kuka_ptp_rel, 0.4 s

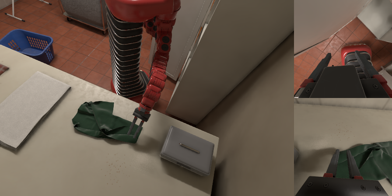R joints 107 24 10 14 -7 -26 -164, -334 -793 957, -59 -49 -63, -64 77 0, 24. L joints -6 5 -33 36 -88 -39 -50, 407 168 697, 0 0 -100, 0 -100 0, 80. Torso joints 565. Camera -451 -1032 1750, 29 45 -84, 92 -38 12

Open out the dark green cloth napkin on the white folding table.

R: PTP_REL {A1 -0.37, A2 0.19, A3 0.14, A4 -0.99, A5 0.16, A6 0.82, A7 0.17}
L: PTP_REL {A1 0.06, A2 0.00, A3 0.01, A4 0.00, A5 0.02, A6 -0.01, A7 -0.05}
